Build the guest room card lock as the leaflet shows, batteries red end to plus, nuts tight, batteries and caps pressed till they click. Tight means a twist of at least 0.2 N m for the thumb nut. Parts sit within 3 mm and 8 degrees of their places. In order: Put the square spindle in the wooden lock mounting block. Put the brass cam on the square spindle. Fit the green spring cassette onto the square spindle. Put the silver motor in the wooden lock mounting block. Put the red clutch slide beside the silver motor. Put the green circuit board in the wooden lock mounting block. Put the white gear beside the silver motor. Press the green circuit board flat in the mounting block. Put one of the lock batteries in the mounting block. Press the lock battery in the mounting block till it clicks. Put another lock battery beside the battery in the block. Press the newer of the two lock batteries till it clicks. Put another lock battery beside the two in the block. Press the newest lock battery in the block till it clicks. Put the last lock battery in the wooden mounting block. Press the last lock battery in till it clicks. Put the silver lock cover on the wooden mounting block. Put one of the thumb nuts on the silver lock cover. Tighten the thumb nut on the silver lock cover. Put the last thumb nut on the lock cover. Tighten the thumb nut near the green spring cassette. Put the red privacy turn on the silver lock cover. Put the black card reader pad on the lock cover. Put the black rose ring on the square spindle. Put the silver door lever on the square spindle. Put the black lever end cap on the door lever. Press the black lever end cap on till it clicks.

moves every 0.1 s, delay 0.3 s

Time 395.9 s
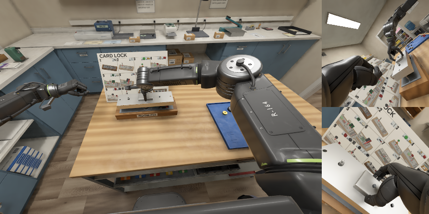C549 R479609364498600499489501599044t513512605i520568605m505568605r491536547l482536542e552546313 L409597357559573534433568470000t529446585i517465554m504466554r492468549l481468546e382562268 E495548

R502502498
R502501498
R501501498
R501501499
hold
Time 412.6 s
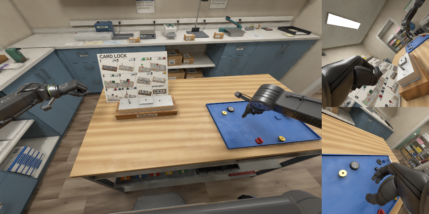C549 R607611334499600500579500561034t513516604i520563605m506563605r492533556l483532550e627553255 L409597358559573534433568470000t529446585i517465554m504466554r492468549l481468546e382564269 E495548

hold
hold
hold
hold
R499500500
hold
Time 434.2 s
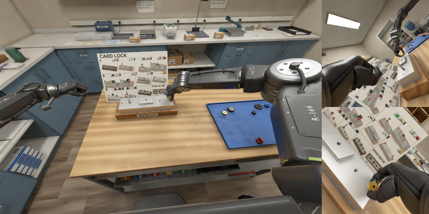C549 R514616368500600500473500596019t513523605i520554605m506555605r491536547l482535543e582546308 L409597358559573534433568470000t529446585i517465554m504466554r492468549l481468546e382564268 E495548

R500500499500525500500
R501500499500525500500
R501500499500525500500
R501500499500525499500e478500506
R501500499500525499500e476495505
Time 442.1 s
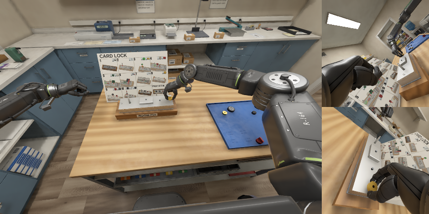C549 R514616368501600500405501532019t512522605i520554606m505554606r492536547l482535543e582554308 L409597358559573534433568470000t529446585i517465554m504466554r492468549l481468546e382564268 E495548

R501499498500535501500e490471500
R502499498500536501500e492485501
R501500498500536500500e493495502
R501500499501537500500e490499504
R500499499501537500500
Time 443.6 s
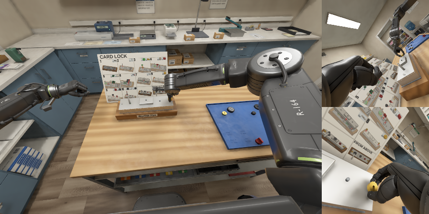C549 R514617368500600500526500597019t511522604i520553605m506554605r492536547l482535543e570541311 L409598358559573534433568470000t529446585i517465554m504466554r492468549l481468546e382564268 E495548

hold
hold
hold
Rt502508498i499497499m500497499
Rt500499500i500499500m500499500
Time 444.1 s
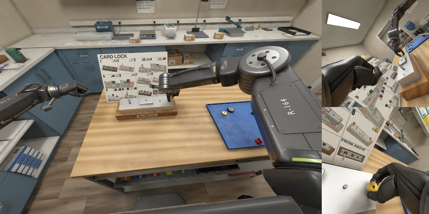C549 R514617368500600500545500589019t512522604i520553605m506554605r492536547l482535543e564541312 L409598358559573534433568470000t529446585i517465554m504466554r492468549l481468546e382564268 E495548

Ri500501500m500501500
Rt500499500i500502500m500502500
Rt500499500i500503500m500503500
Rt501498500i500503500m500503500
Rt501493500i500508500m500508500r500500501l500499502
Rt501494500r500498505
Rt501497500l501498505
Rr500499503l500500503
Ri499501500r500500502l500500503
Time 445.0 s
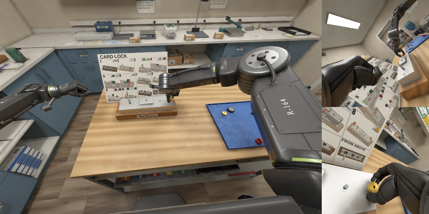C549 R514617368500600500545500589032t512516605i521560605m506561605r492536548l482535544e564541312 L409598358559573534433568470000t529446585i517465554m504466554r492468549l481468546e382564268 E495548

Rr500500502
R501499499500496500500
R501499499500488500500r500500502l501499502
R502499499500477500500r500500502
R502499498500467500500e523497494
R502499498500461500500e527497493
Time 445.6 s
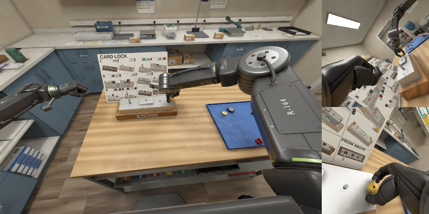C549 R514617368500600500544500590037t513515605i520564605m506564605r492534554l482534549e564541312 L409598358559573534433568470000t529446585i517465554m504466554r492468549l481468546e382564268 E495548

R502499498500458501500e528498492
R502499498500457501500e528501492
R502499498500456501500e529510492
R501499498500456501500e525511493
R501499499500455500500e519511495
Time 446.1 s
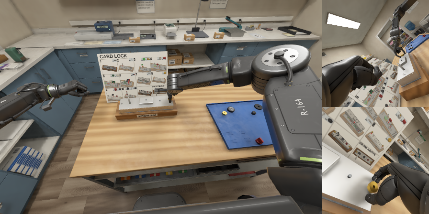C549 R514617368501600499503500600037t513515605i520564605m506564605r492534555l482533550e573539310 L409597358559573534433568470000t529446585i517465554m504466554r492468549l481468546e382564268 E495548

R501498500500456501500
R501498500500456501500
R501498500500456502500
R501499500500456501500
R502499499500456501500
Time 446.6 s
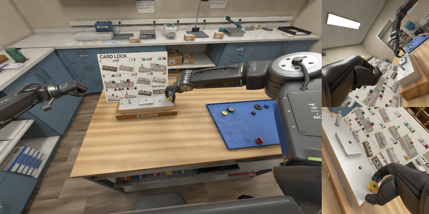C549 R514617368502600499444502583037t513515605i520564605m506564605r492534555l482533550e582543307 L409598358559573534433568470000t529446585i517465554m504466554r492468549l481468546e382564268 E495548

R501499499500455501500
R501499499500455501500
R500499499500455501500
R500499499500460501500e466513511
R500500499500468501500e467506510
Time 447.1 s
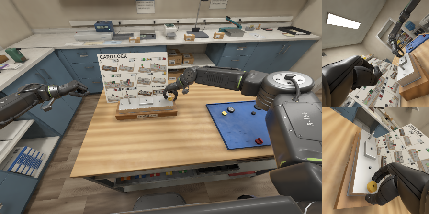C549 R514617368502600499407502536037t513515605i520564605m506564605r492534555l482533550e584555307 L409598358559573534433568470000t529446585i517465554m504466554r492468549l481468546e382564268 E495548

R500499499500479501500
R501499499500488500500
R501499498
hold
hold
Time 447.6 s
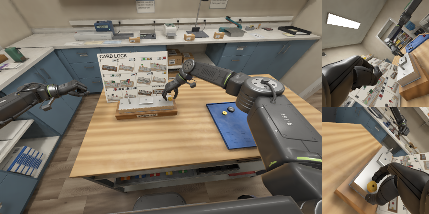C549 R514616368501600499401501485037t513515605i520564605m506564605r492534555l482533550e573560311 L409597358559573534433568470000t529446585i517465554m504466554r492468549l481468546e382564268 E495548

hold
Rt500503500i500498500m500497500
Rt500505500i500496500m500494500
Rt500505500i500495500
Rt500505500i500496500m500494500
Rt500504500i500496500m500494500
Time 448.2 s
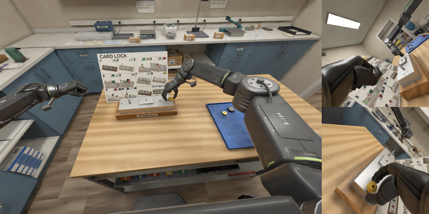C549 R514616368501600499402501480036t513515605i520563605m506563605r492534555l482533550e571560311 L409597358559573534433568470000t529446585i517465554m504466554r492468549l481468546e382564268 E495548

Rt500504500i500496500m500494500
Rt500505500i500496500m500499500
Rt499500500i500495500
Rt500504499i500499500m499496499
Rt500509498i500497499m499493498r500500498l500500498
R502500499500502500500t501511497
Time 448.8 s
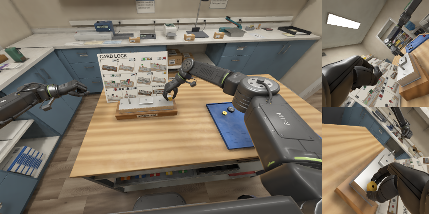C549 R514616368501600499402501480022t513521605i520557605m506555606r492534555l482533550e571560311 L409597358559573534433568470000t529446585i517465554m504466554r492468549l481468546e382564268 E495548

R502500498500507500500t501511497i499495498m500493497r500500497
R501500498500514500500i499495499l501500498
R501499498501523500500r500500498
R501499498501530501500t501512497m500493498r500500498l501500498
R501499498501534501500i499495499r500500498l500500498e524486493
R501500499500536501500t502514496i499494498m500492497r500500498l500500498e520481493
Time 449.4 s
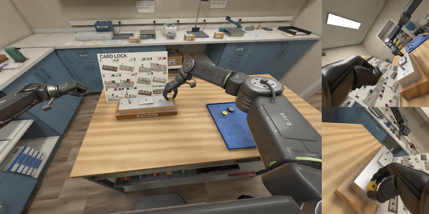C549 R514616368501600499401501489019t513523604i520555605m505554605r492534552l483533548e573560311 L409597358559573534433568470000t529446585i517465554m504466554r492468549l481468546e382564268 E495548

R500499499500536500500i499493498m499491497r500500498l500500498
R500499499500536500500r500500498
R500499499500536501500r500501498l500501499
R501500499501536501500m500493497l500501499
R501499498501536501500e491468500
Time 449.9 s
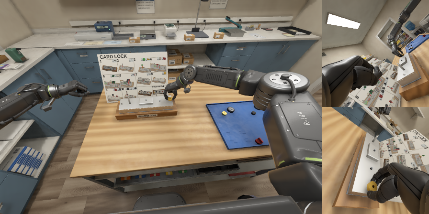C549 R514617368502600499407502536019t513523604i520555605m505553606r492533549l483533545e582554308 L409598358559573534433568470000t529446585i517465554m504466554r492468549l481468546e382565268 E495548

R501499498500536501500e491478500
R500500498500536501500e492490501
R500500499500536500500
R500499499501536500500r499501499l500501499
R500499499501537500500
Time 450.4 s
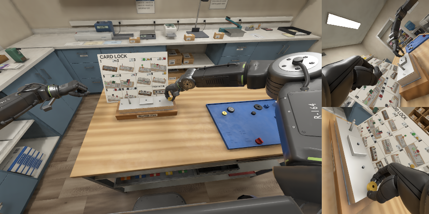C549 R514616368501600499436501577019t513523604i520554605m505553606r492534548l482534544e582542307 L409598358559573534433568470000t529446585i517465554m504466554r492468549l481468546e382564268 E495548

R500499499501537500500
R501499499500537500500
R500499498500537500500e477501508
R500499498500537500500e474501508
R500500498500537500500e472501508
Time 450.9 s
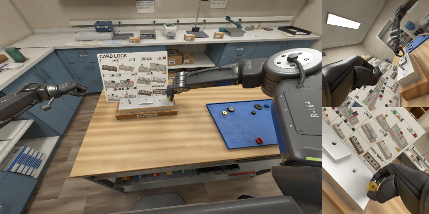C549 R514616368500600500481500598019t512523604i520554605m505553606r491535547l482535543e578540308 L409597358559573534433568470000t529446585i517465554m504466554r492468549l481468546e382564268 E495548

R501500498500535500500e470500507
R501499498500530500500e473499506
R500499499500522500500
R500499499500514500500
hold
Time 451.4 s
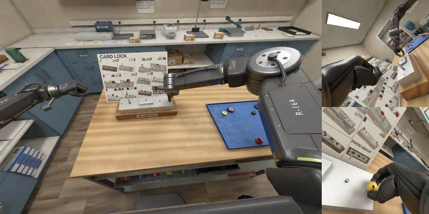C549 R514616368499600500530500595019t512523604i520554605m505553606r491535547l482535543e569541311 L409597358559573534433568470000t529446585i517465554m504466554r492468549l481468546e382564268 E495548

hold
Rt504515496r500501500
hold
hold
Rt502508498i499497499m500496498
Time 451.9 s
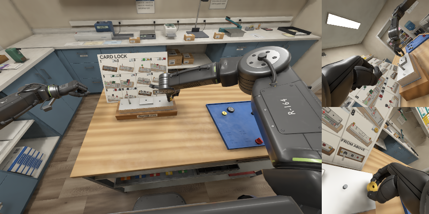C549 R514617368499600500545500589019t512523604i520554605m505553606r491535547l482535543e564541312 L409598358559573534433568470000t529446585i517465554m504466554r492468549l481468546e382565268 E495548

Rt499500500i500499500m500499500r500499500
Rt500499500i500501500m500501500
Rt500499500i500502500m500502500
Rt501498500i500503500m500502500
Rt500497500i500503500m500503500
Rt501494500i500506500m500509499r500500503l500500502
Ri500506500r500499503l500499503
Rt501497500m500505500r500499506l501498505
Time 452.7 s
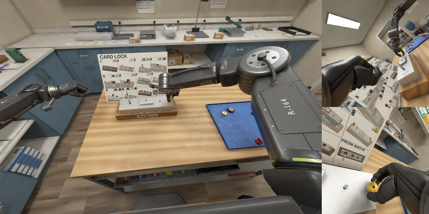C549 R514617368499600500545500589024t512520605i520557605m505556606r491535547l482535543e564541312 L409598358559573534433568470000t529446585i517465554m504466554r492468549l481468546e382565268 E495548

Rm500501500l500499503
R501500498500494500500l500500503
R501499499500483500500r500500502l500500501
R501499499500469500500r500500502l501499502
R502499499500456500500e530497492
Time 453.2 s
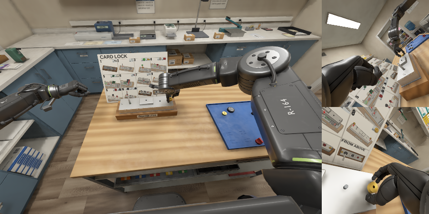C549 R514617368499600500545500589036t512515604i520564605m505564605r492534553l482533547e564541312 L409598358559573534433568470000t529446585i517465554m504466554r492468549l481468546e382564268 E495548

R502500498500447500500l500500501e534497490
R502499498500443500500e535503490
R502499498499442500500e533510491
R502499499499442501500
R502500500500443501500
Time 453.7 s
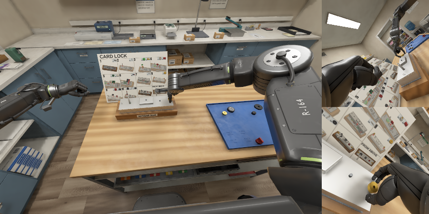C549 R514616368501600499496501600036t512515604i520564605m505564605r492534555l482533550e573539310 L409597358559573534433568470000t529446585i517465554m504466554r492468549l481468546e382564268 E495548

R501499501501444502500
R501498501501445502500
R501498500500444502500
R501499499499442502500
R501499499499440503500
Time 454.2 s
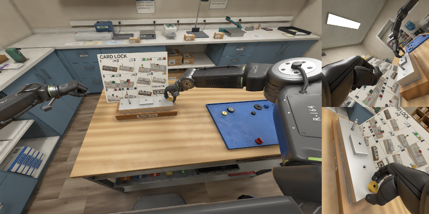C549 R514617368503600499426503567036t512515604i520564605m505564605r492534555l482533550e583545307 L409598358559573534433568470000t529446585i517465554m504466554r492468549l481468546e382564268 E495548

R500499498499443503500e456522514
R499499498500453502500
R499499498500466501500
R500498498501480501500
R501499498500491500500
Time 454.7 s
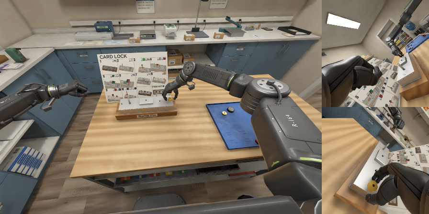C549 R514617368501600499400501494036t512515604i520564605m505564605r492534555l482533550e577560310 L409598358559573534433568470000t529446585i517465554m504466554r492468549l481468546e382564268 E495548

hold
hold
hold
R501499498t500501500i500499500m500499500
Rt500505500i500495500m500495500
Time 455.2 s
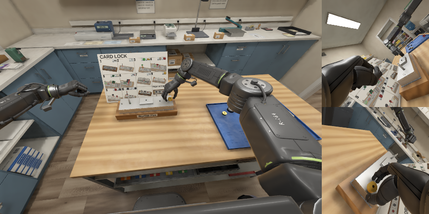C549 R514617368501600499404500470036t512515604i520564605m505564605r492534555l482533550e568562312 L409598358559573534433568470000t529446585i517465554m504466554r492468549l481468546e382564268 E495548

hold
Rt500505500i500495500m500495500
Rt500504500i500495500m500495500
Rt500504500i500495500m500495500
Rt500504500i500495500m500495500
Rt500501500i500499500m500499500
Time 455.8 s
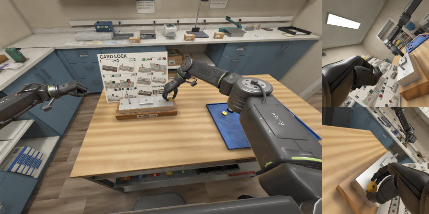C549 R514617368501600499404501471026t513520605i520558605m505558605r492534555l482533550e568562312 L409598358559573534433568470000t529446585i517465554m504466554r492468549l481468546e382564268 E495548

Rt500506499i499497499m500498499
Rt501511497i499495498m500496498r500500498l500500498
Rt501515496i499493498m500494497l501500498
R501499499500506500500r500500497
R501499499501515500500i499492498m500493498l501500498
R502499499501528500500r500500498
R502499498501538500500m500494498r500500498l500500498e536488490
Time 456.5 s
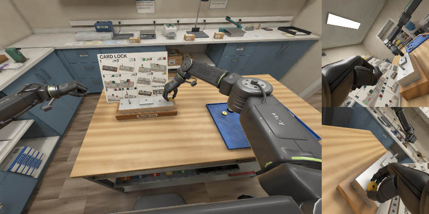C549 R514617368501600499404501471020t513522605i520555605m505555605r492534554l482533549e568562312 L409598358559573534433568470000t529446585i517465554m504466554r492468549l481468546e382564268 E495548

R502499499500544501500e535482489
R502499499500547501500t502514496r500500498l500500498
R502500499500548501500
R501499499501549501500t503514496r500500498l500501498
R501499499501548501500
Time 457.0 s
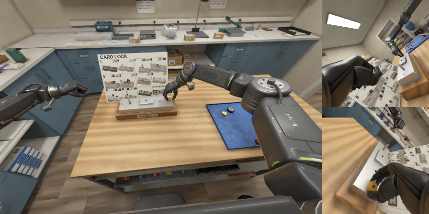C549 R514617368502600500400502507019t512523604i520554605m505554605r492534551l483533546e579559309 L409598358559573534433568470000t529446585i517465554m504466554r492468549l481468546e382565268 E495548

R502499498501548501500e491462499
R501499498500548501500r500501499l500501499e490478501
R501499499500548501500
R501499500501549501500
R501499500501549501500
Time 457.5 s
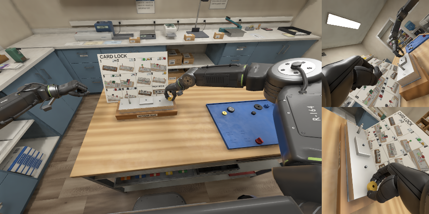C549 R514617368502600499423502563019t513523604i520555605m505554605r492534549l482534544e583544307 L409597358559573534433568470000t529446585i517465554m504466554r492468549l481468546e382564268 E495548

R501499500501549500500r500501499e474501509
R500499500501549500500e469501510
R501499500501549499500e464501510
R501499499501549499500e460499510
R501499499501543500500e463500508
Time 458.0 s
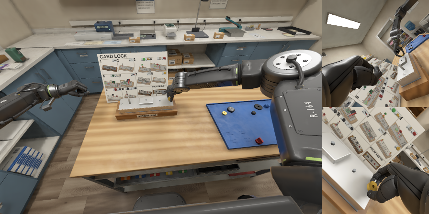C549 R514616368500600499479501598019t513523604i520555605m505554605r492534548l482535543e577541309 L409597358559573534433568470000t529446585i517465554m504466554r492468549l481468546e382564268 E495548

R501499499500533500500
R501499499500521500500
hold
R501499499500505500500
hold
